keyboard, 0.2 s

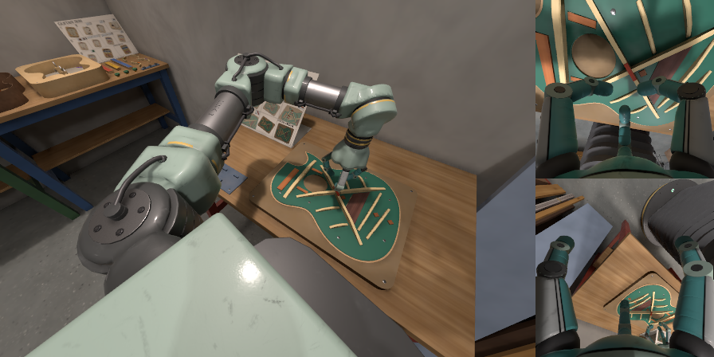R 428 310 -72, 0 100 0, -91 -1 42, 142, tips 0 -82 147, 71 41 147, -71 41 147. L 217 430 353, 0 100 0, 99 0 16, 37, tips 0 27 133, 23 -13 133, -23 -13 133. Base. Head 45 50. Camera 529, 0 77 64, 100 0 0

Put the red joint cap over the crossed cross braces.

L> a16 r27 s2 z40 thumb 0 16 11 index 12 -7 9 middle -12 -7 9
